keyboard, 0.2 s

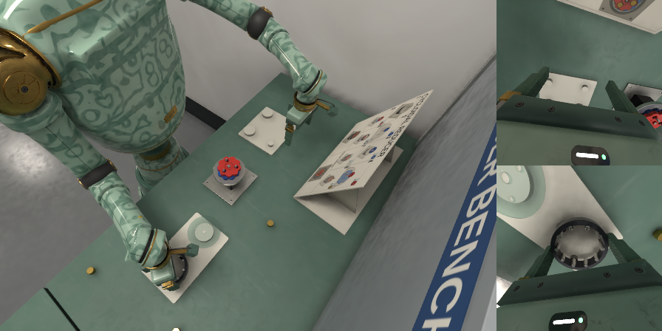R -219 771 159, 0 100 0, 35 0 -94, 98. L 162 695 576, 0 100 0, -64 0 -77, 108. Base. Camera 806, -1 84 54, 100 1 0

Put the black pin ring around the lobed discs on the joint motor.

R> x10
